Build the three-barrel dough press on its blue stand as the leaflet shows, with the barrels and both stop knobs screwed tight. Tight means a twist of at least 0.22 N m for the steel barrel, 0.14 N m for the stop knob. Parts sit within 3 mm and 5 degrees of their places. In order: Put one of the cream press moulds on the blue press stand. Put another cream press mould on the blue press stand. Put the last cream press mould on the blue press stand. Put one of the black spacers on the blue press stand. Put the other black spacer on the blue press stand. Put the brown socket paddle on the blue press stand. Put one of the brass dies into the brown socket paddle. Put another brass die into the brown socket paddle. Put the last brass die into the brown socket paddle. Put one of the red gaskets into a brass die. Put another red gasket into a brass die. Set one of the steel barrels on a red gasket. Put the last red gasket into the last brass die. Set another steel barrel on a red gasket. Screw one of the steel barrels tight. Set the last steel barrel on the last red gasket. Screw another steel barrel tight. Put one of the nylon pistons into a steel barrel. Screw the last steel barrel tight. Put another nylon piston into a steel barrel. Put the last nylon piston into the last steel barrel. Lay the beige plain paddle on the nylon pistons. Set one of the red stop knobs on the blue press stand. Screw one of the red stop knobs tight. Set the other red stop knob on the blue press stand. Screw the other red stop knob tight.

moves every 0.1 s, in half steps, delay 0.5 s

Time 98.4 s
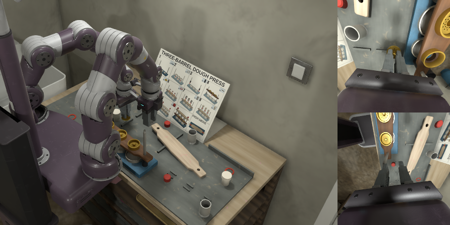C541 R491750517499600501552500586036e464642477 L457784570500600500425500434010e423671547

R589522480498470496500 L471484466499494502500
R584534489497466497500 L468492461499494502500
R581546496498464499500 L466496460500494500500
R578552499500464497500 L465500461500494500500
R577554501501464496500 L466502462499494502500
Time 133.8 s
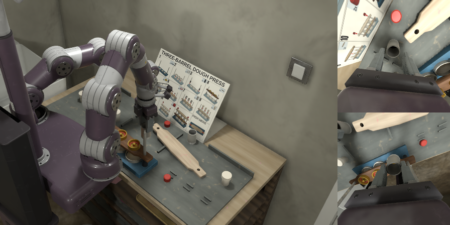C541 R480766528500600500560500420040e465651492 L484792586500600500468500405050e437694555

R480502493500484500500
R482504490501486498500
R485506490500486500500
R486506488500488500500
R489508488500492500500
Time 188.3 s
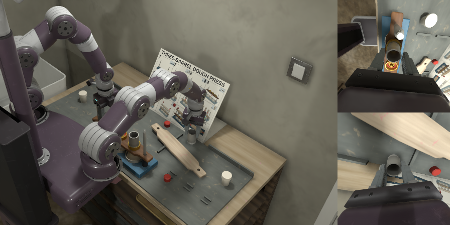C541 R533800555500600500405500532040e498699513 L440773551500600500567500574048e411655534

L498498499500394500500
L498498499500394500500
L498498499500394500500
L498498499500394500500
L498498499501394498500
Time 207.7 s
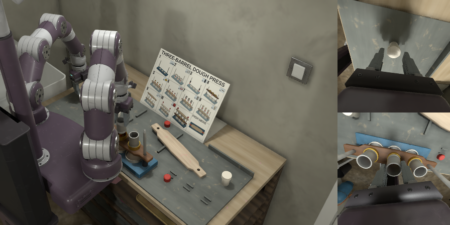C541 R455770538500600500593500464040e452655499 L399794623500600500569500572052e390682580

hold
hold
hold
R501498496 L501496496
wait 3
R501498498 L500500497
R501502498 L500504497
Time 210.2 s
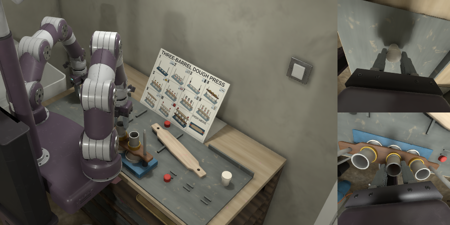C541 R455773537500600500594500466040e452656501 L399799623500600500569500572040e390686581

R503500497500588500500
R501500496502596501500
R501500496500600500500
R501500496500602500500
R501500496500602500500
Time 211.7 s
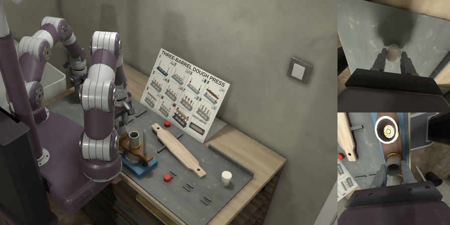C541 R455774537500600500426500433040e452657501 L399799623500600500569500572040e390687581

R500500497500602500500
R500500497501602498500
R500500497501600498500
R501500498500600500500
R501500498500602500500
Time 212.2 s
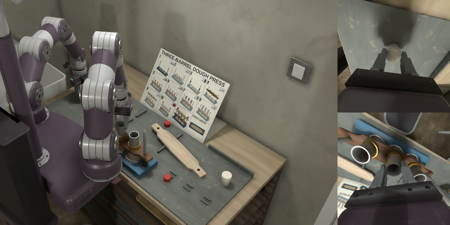C541 R455774537500600499405500531040e453657501 L399799623500600500569500572040e390687581

R500500497500602500500
R501498496500602500500
R501498496500600500500
R501500496500600500500
R501500496500602500500
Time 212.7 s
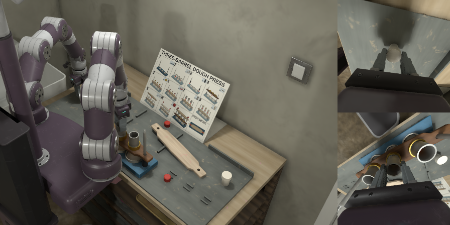C541 R455774537500600500461500592040e452657501 L399799623500600500569500572040e390687581

R501500496500600500500
R501500496500592500500
R501500496500580500500
R501500496500558500500
R501500496500536500500
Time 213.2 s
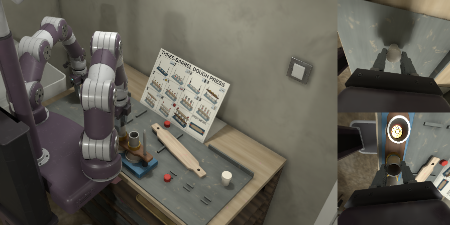C541 R455774537499600500553500585040e453657501 L399799623500600500569500572040e390686581

R503500497500518500500
hold
hold
R501500496500498500515
R501500496500498500507
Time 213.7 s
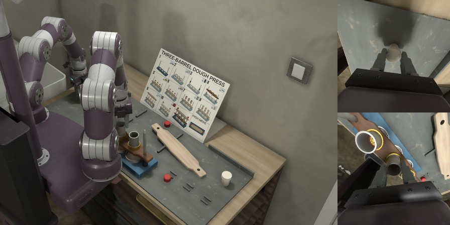C541 R455774537500600500598500522040e453657501 L399799623500600500569500572040e390686581

hold
hold
R498498499500498500500
R500498500500486500500
R501498498500468500500
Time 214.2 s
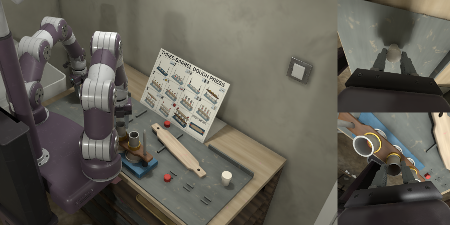C541 R455774537500600500599500514045e453657501 L399799623500600500569500572040e390686581

R501498496500442500500
R500498497501418498500
R500500497502404501500
R500500497502396501500
R500498497500394500500
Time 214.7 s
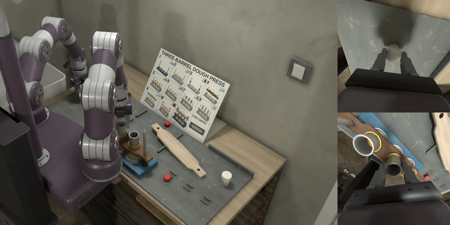C541 R455774537500600500598500519047e453657501 L399799623501600500569500572040e390686581

R500498497500394500500
R500498497500394500500
R500498497500394500500
R500498497500394500500
R501498498500394500500
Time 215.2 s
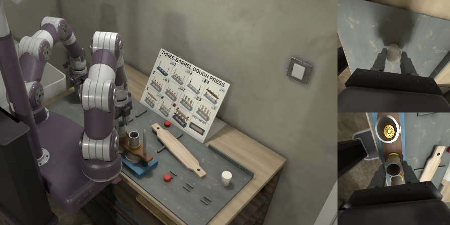C541 R455774537499600500558500582047e453657501 L399799623501600500569500572040e390686581

R501498498500394500500
R500500497500394500500
R500500497500394500500
R501498496500394500500
R501498496500394500500
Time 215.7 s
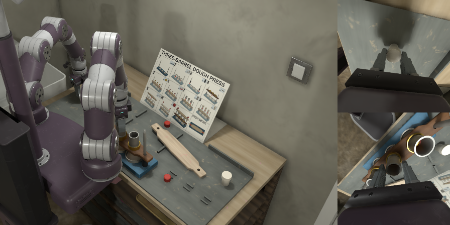C541 R455774537500600500453500588047e452657501 L399799623500600500569500572040e390686581

R500498497500394500500
R500498497500394500500
R500498497500394500500
R500498497500394500500
R501498498500394500500
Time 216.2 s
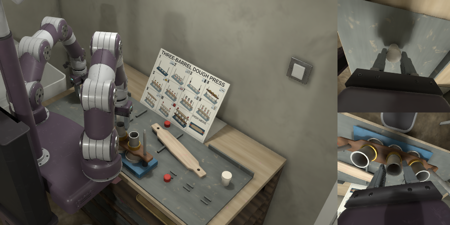C541 R455774537500600500401500517047e452657501 L399799623500600500569500572040e390686581

R501498498500394500500
R500500497502394501500
R500500497502394501500
R500498497500394500500
R500496497501394498500
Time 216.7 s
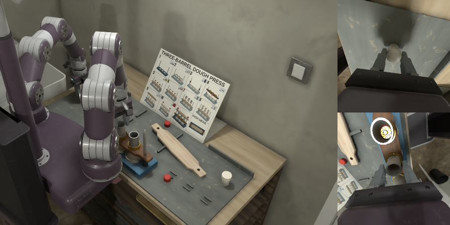C541 R455774537500600500433500426047e452657501 L399799623500600500569500572040e390686581

R501498498501394498500
R501498498500398500500
R500498497500408500500
R500498497502432501500
R500498497502458501500
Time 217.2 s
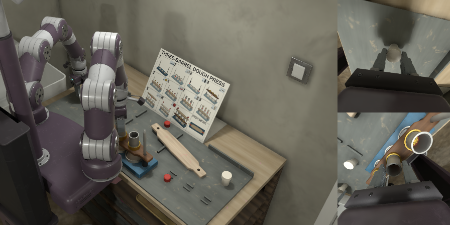C541 R455774537500600500527500404047e452657501 L399799623500600500569500572040e390686581

R500500497500480500500
R500500497
hold
R501498498500500500489
hold
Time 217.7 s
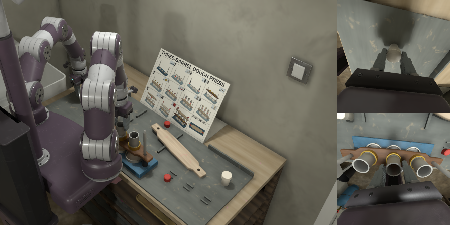C541 R455773537500600500592500461047e452657501 L399799623500600500569500572040e390686581

hold
hold
R501498496500502500500
R501498496500512500500
R501498496500526500500
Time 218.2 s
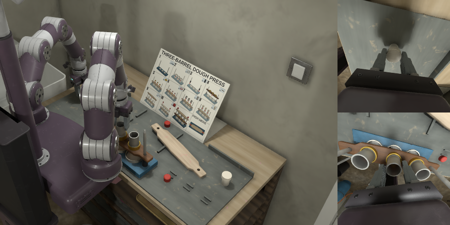C541 R455774537500600500594500467039e452657501 L399799623500600500569500572040e390686581

R501498496500550500500
R500498497500570500500
R500498497500586500500
R500498497500596500500
R500498497500600500500
R500498497500602500500
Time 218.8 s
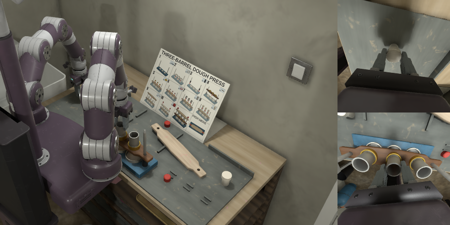C541 R455774537500600500585500448040e452657501 L399799623500600500569500572040e390686581

R500498497500602500500
R500498497500600500500
R500498497500600500500
R500498497500602500500
R500498497500602500500
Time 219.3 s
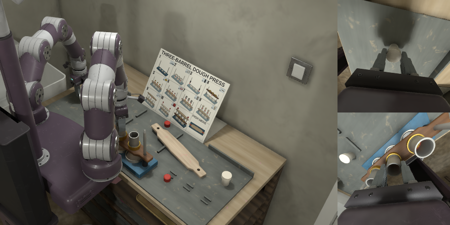C541 R455774537500600500522500403040e452657501 L399799623500600500569500572040e390686581

R501498498500602500500
R501498498500600500500
R500498497500600500500
R500498497500602500500
R501498498500602500500
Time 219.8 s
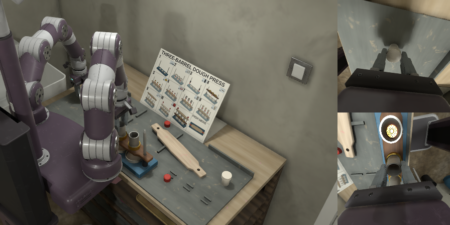C541 R455774537500600500426500433040e452657501 L399799623500600500569500572040e390686581

R501498498500602500500
R501498498500600500500
R501498498500600500500
R501498498500602500500
R500498497500602500500
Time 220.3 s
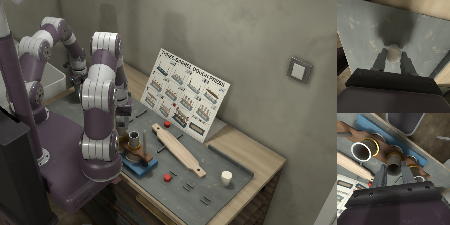C541 R455774537500600500402500522040e452657501 L399799623500600500569500572040e390686581

R500498497500600500500
R500498497500600500500
R500498497500602500500
R501498496500602500500
R501498496500602500500
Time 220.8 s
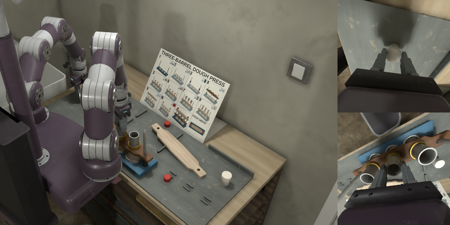C541 R455774537499600500462500593040e453657501 L399799623500600500569500572040e390686581

R501498496500602500500
R501498496500600500500
R501498496500590500500
R501498496500578500500
R501498496500558500500
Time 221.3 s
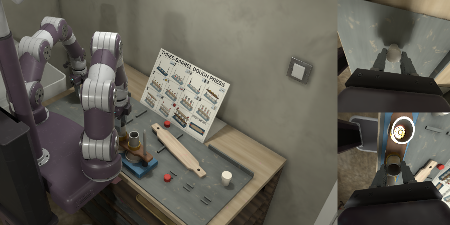C541 R455774537499600500554500584040e453657501 L399799623501600500569500572040e390686581

R501498496500538500500
R501498496500518500500
hold
hold
R501498496500500500514
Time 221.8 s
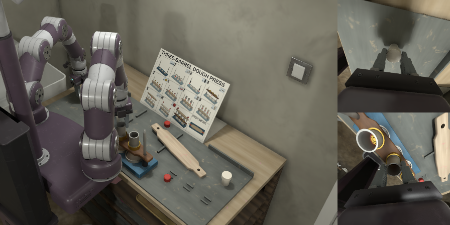C541 R455774537500600500596500526040e453657501 L399799623500600500569500572040e390686581

R501498496500500500507
hold
hold
R500500497500496500500
R498500499500484500500
